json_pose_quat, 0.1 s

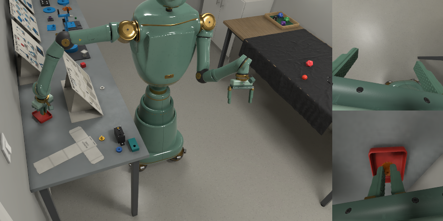R 63 -749 60, -19 -14 -97, 60 -80 0, 12. L 504 272 263, 46 -12 -88, -25 -97 0, 110. Base. Camera 1377 -618 1280, -64 32 -70, 37 92 9
{"right": {"position": [0.063, -0.749, 0.060], "rotation": [0.037, 0.943, 0.312, -0.113], "gripper": 0.012}, "left": {"position": [0.504, 0.272, 0.263], "rotation": [0.030, 0.962, -0.123, 0.241], "gripper": 0.110}, "base": [0.000, 0.000, 0.000]}

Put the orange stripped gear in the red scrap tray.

{"right": {"position": [0.063, -0.749, 0.059], "rotation": [0.037, 0.941, 0.314, -0.116], "gripper": 0.000}}
